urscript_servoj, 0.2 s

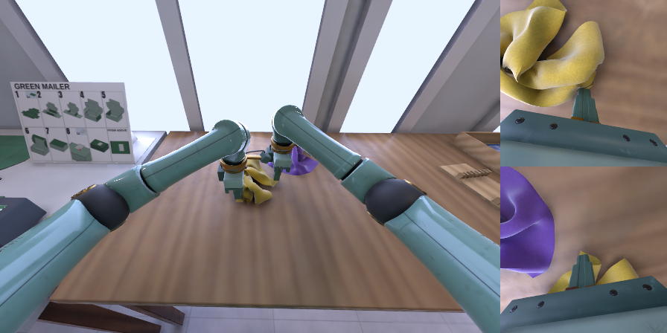R joints 83 10 -57 65 105 -130 1, 633 -92 28, 0 3 -100, -100 1 1, 0. L joints 82 13 -65 85 113 -132 22, 553 39 29, 0 -2 -100, -100 1 0, 0. Torso joints 189. Base. Head 0 42. Camera 220 0 447, 74 0 -67, 0 -100 0
servoj([1.4541, 0.1809, -0.9908, 1.1274, 1.8322, -2.2667, 0.0199]) # right
rq_move(255) # right
servoj([1.4296, 0.2215, -1.1371, 1.4898, 1.9739, -2.3014, 0.3829]) # left
rq_move(255) # left
set_torso([0.189])
set_base([0.000, 0.000, 0.0000])
set_head([0.0004, 0.7325])

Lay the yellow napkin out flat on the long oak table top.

servoj([1.4384, 0.1752, -0.9936, 1.1249, 1.7936, -2.2423, 0.0044]) # right
servoj([1.4139, 0.2119, -1.1407, 1.4754, 1.9481, -2.2915, 0.3697]) # left
set_head([0.0022, 0.7326])
